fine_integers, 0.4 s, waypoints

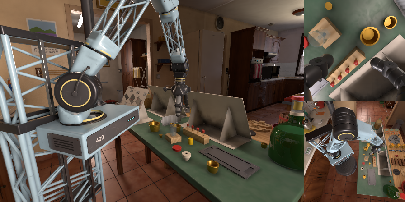R 327 485 957, 0 -1 -100, -5 100 -1, 68, tips 0 -51 175, 30 124 157, 0 41 174, -30 124 157. Base. Camera 492 -394 1210, -36 91 -21, 93 36 -3
32723,48476,95684,729,-31399,127,6843,0,-5122,17545,3035,12422,15739,0,4051,17439,-3034,12423,15738,0,0,0

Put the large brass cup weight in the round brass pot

30191,52838,89726,-1929,-31359,10,6800,0,-4712,17563,3034,12514,15656,0,4310,17484,-3034,12514,15656,35,1,-2
